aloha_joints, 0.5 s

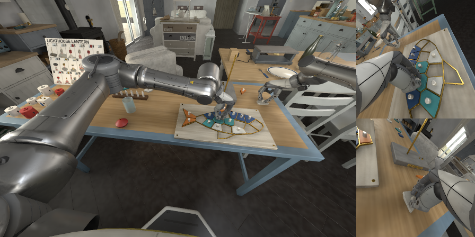R joints 80 65 -83 59 132 -52 -50, 778 -429 12, 5 5 -100, 67 74 7, 14, tips 16 35 134, 25 65 135, 7 64 135, -11 44 71. L joints 89 31 -80 107 72 -52 36, 573 -143 32, -4 4 -100, -42 91 5, 3, tips 17 -38 134, 26 -57 135, 7 -58 136, -11 -47 60. Torso joints 556. Base. Head 7 45. Camera 136 8 442, 69 9 -71, 13 -99 0
[1.559, 0.537, -1.403, 1.864, 1.264, -0.916, 0.625, 0.03, 0.017, -0.038, 0.134, 0.026, -0.057, 0.135, 0.007, -0.058, 0.136, -0.011, -0.047, 0.060, 1.393, 1.132, -1.449, 1.036, 2.299, -0.913, -0.873, 0.13, 0.016, 0.035, 0.134, 0.025, 0.065, 0.135, 0.007, 0.064, 0.135, -0.011, 0.044, 0.071, 0.556, 0.000, 0.000, 0.000, 0.126, 0.792]

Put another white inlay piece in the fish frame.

[1.519, 0.551, -1.408, 1.900, 1.139, -0.880, 0.674, 0.00, 0.015, -0.050, 0.131, 0.024, -0.053, 0.133, 0.006, -0.052, 0.133, -0.011, -0.046, 0.060, 1.392, 1.129, -1.448, 1.031, 2.300, -0.915, -0.876, 0.00, 0.016, 0.037, 0.134, 0.025, 0.056, 0.136, 0.007, 0.061, 0.135, -0.011, 0.044, 0.071, 0.556, 0.000, 0.000, 0.000, 0.126, 0.792]
